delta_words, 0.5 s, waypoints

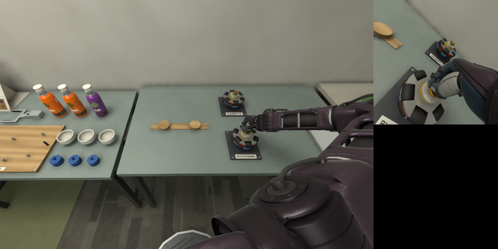R 273 585 451, -1 100 0, 0 0 100, 0, tips 22 40 99, 20 46 104, 6 54 105, -8 36 47, -19 35 43. Base. Head -31 50. Camera 689, 0 77 64, 100 0 0

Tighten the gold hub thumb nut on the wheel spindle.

R right 9 up 1 near 3 cw 1 tipright 1 open 59t487457503i500524502m500517500r500499505l500498507 B500500499
